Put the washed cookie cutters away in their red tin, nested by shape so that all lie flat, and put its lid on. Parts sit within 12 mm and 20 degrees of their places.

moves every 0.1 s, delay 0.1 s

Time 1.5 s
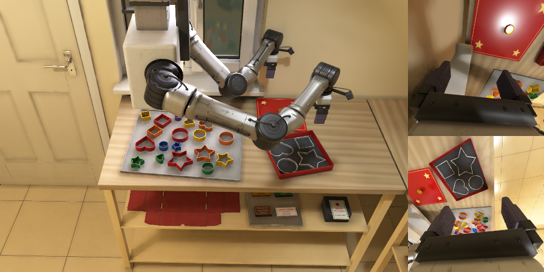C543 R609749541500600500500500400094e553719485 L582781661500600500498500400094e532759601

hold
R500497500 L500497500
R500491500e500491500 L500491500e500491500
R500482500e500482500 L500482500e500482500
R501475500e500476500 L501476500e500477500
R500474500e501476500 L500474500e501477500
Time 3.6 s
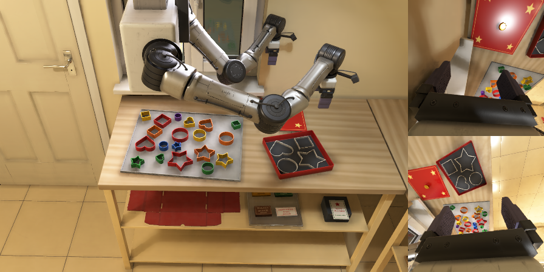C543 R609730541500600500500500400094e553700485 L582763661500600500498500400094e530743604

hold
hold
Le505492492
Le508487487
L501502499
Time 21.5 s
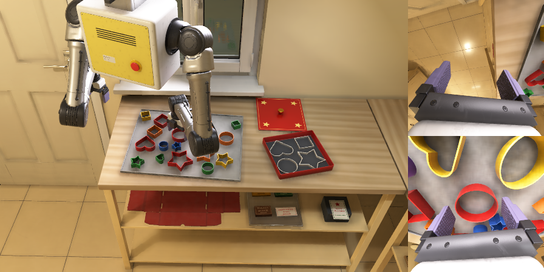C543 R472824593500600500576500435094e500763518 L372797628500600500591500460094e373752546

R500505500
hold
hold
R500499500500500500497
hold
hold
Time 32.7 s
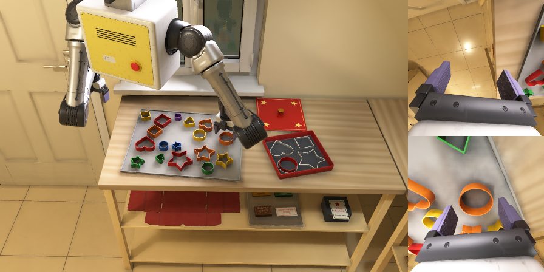C543 R527820587500600500587500450083e542745512 L372797628500600500591500460094e373752546

hold
R500503500
R501505500
R500507501
R500509501
R500509500
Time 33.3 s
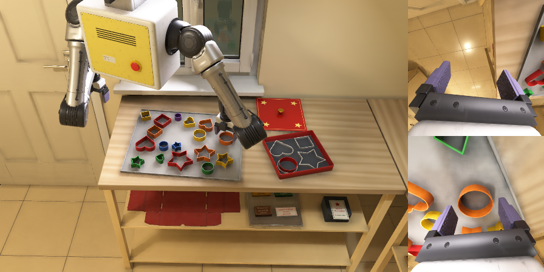C543 R527821587500600500587500450083e542745512 L372797628500600500591500460094e373752546

R500507499
R500506500
R500505500
hold
hold
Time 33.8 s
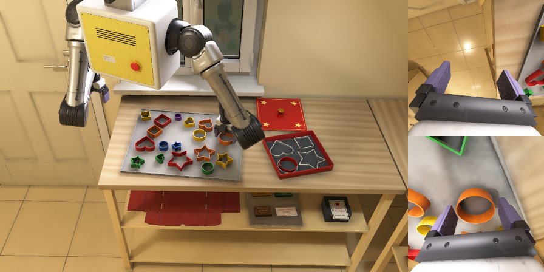C543 R527825587500600500587500450083e540747513 L372797628500600500591500460094e373752546

R500500500500500500497
hold
hold
hold
R500500500500500500497
hold
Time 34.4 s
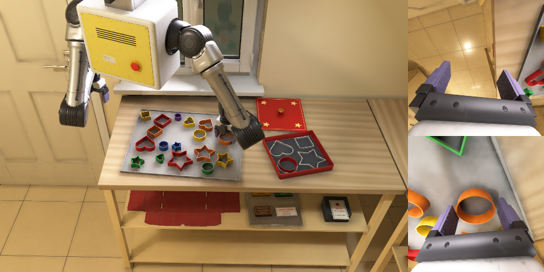C543 R527825587500600500587500450080e540747513 L372797628500600500591500460094e373752546

R500500500500500500497
hold
R500500500500500500497
hold
R500500500500500500497
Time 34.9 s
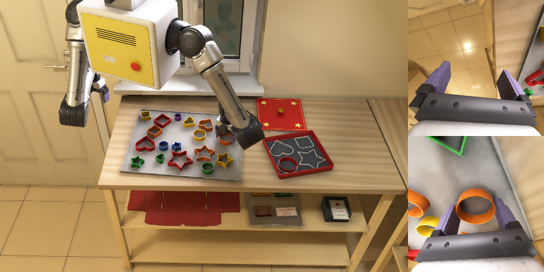C543 R527825587500600500587500450071e540747513 L372797628500600500591500460094e373752546

hold
R500500500500500500497
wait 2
R501495500
R501488500
R501481500
R503477498
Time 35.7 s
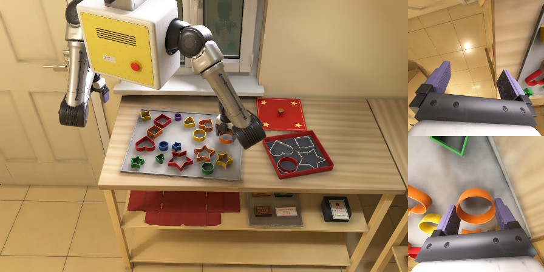C543 R528822587500600500587500450070e541746513 L372797628500600500591500460094e373752546

R511476492500501500500
R521479485500502500500
R532487478500503500500
R539495475500503500500
R543500473500503500500
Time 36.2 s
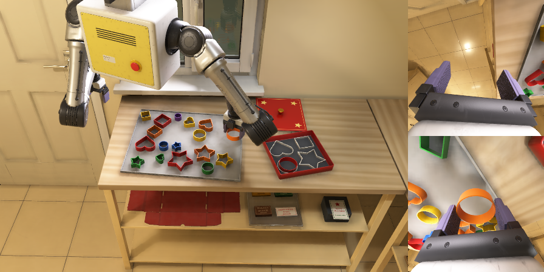C543 R538812580500600500585500447070e549735507 L372797628500600500591500460094e373752546

R543501473500503500500
R543500473500503500500
R544499473500503500500
R545498473500503500500
R544498473499503500500
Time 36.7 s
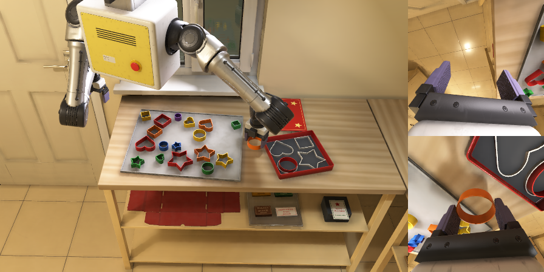C543 R561812566500600500582500443070e559716502 L372797628500600500591500460094e373752546

R543500473499503499500
R542501474500504499500
R538500476
R534499478500502500500
R529502481500502500500
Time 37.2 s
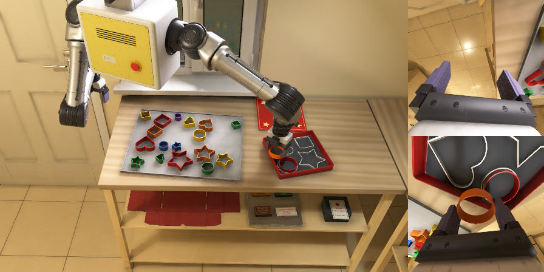C543 R583812552500600500579500438070e566703502 L372797628500600500591500460094e373752546

R525505484500502500500
R519508488500502500500
R513509492
R507509496
R503508499
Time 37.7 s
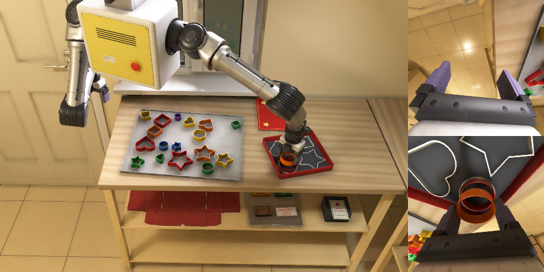C543 R593815545500600500577500436070e567703503 L372797628500600500591500460094e373752546

R500505500
hold
hold
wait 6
R500501500
R501503499
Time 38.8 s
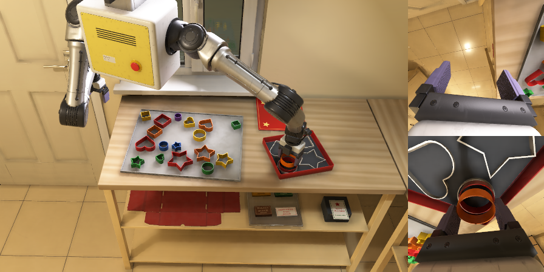C543 R594817545500600500577500436070e566706503 L372797628500600500591500460094e373752546

R501505499
R500506499
R499505500
R500505500
R500505500
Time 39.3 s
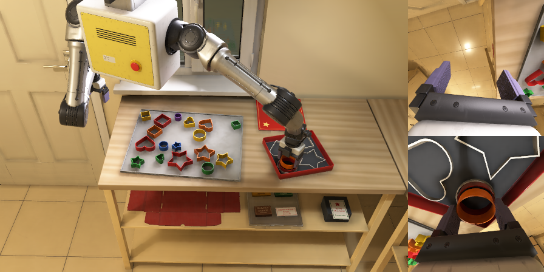C543 R594819545500600500577500436070e565708503 L372797628500600500591500460094e373752546

R500505500
R500504501
R500504501
R500505500
R500505500
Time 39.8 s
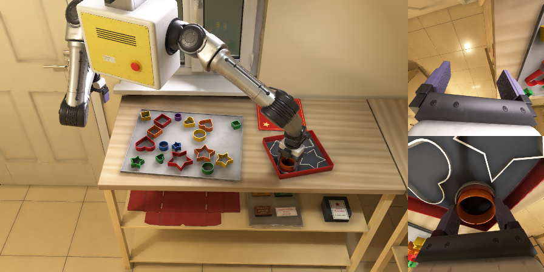C543 R594822545500600500577500436070e564711504 L372797628500600500591500460094e373752546

R500504500
R500503500
hold
R500500500
hold
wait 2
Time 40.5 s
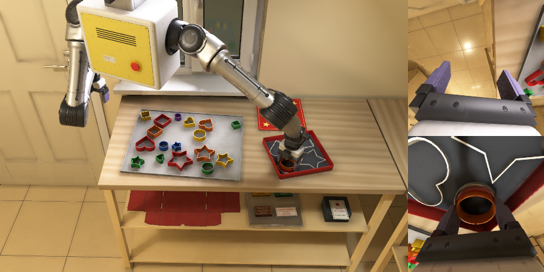C543 R594824545500600500577500436070e563713504 L372797628500600500591500460094e373752546

hold
hold
R500500500500500500510
hold
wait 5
R501496500
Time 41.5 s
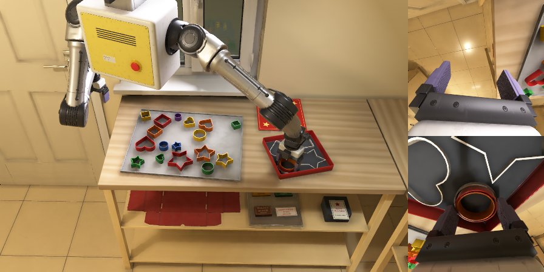C543 R594824545500600500577500436080e563713504 L372797628500600500591500460094e373752546

R500491500
R499483501
R496478502
R485481508
R472487514500499500497
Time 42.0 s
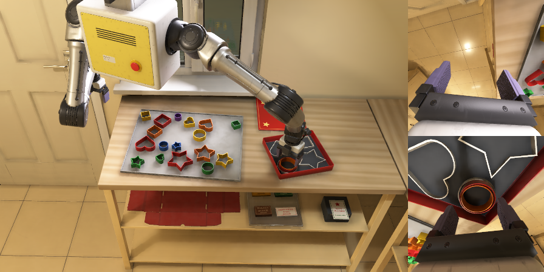C543 R593816546500600500577500436080e566706503 L372797628500600500591500460094e373752546

R461494518500498500500
R457497521500497500500
R454499522
R452500523500498501500
R452500523500498501497
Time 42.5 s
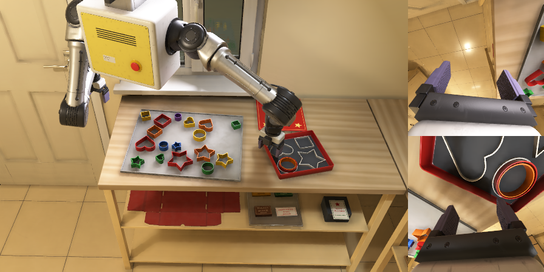C543 R571813556501600500579499439077e564706501 L372797628500600500591500460094e373752546

R452500524500497500500
R453500523
R452501523500498500500
R453501523500498501500
R453501523500497501500
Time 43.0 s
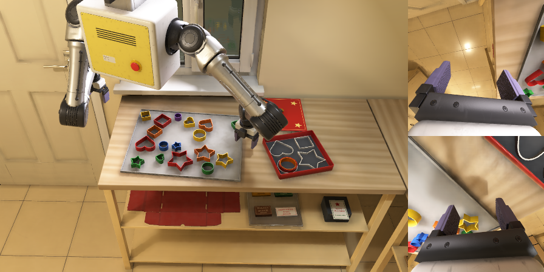C543 R545813569501600500581499442074e555721500 L372797628500600500591500460094e373752546

R453501523500497500500
R452500523500498500500
R452499523501498500500
R453498522501498500500
R456499521500498500500
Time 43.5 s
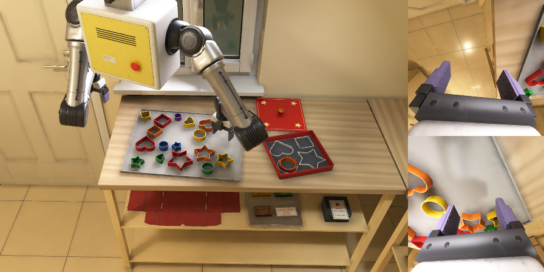C543 R520813581501600500584500446074e542740505 L372797628500600500591500460094e373752546

R460501520500498500500
R464503518500498501500
R468504515500498501500
R474506513
R480508510500499500500
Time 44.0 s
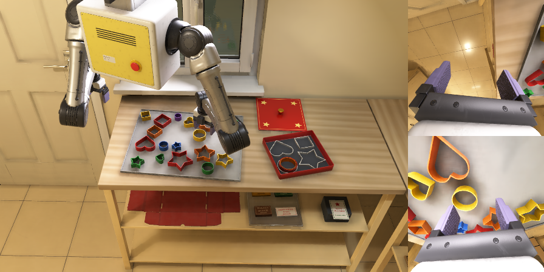C543 R501814591500600500586500449074e528754513 L372797628500600500591500460094e373752546

R486509506
R492509503
R497507502
R500504501
R501502500
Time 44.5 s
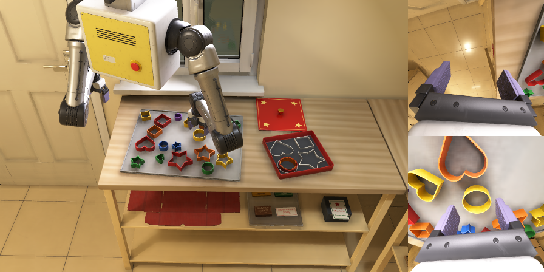C543 R495818593500600500586500449074e522758517 L372797628500600500591500460094e373752546

hold
hold
R500503499
R500507498
R499509498
R499510499
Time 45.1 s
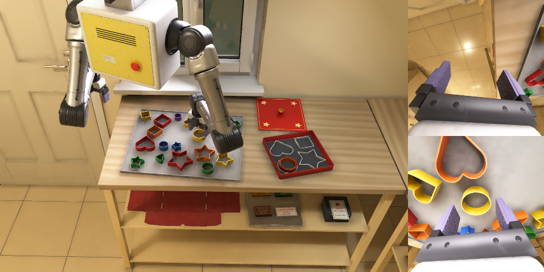C543 R495820593500600500586500449074e522758517 L372797628500600500591500460094e373752546

R500510499
R501508500
R501506500
R500504500
hold
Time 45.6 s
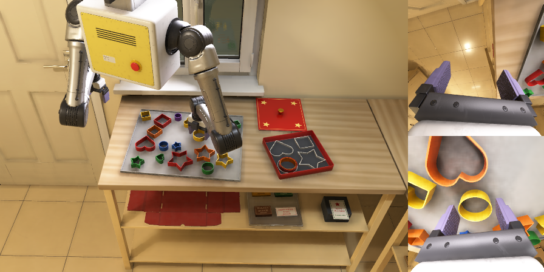C543 R496825592500600500586500449074e521759517 L372797628500600500591500460094e373752546

R500501500
R500501500500500500497
hold
hold
hold
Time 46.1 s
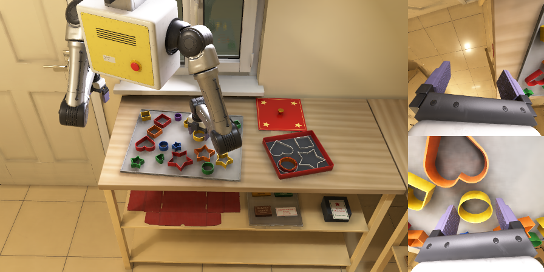C543 R495826592500600500586500449074e521759517 L372797628500600500591500460094e373752546

R500500500500500500497
hold
R500500500500500500497
hold
R500500500500500500497
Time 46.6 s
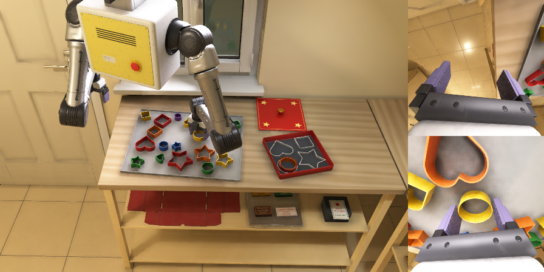C543 R495826592500600500586500449065e521759517 L372797628500600500591500460094e373752546

hold
R500500500500500500497
hold
R500500500500500500497
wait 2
R500494500
R500488500
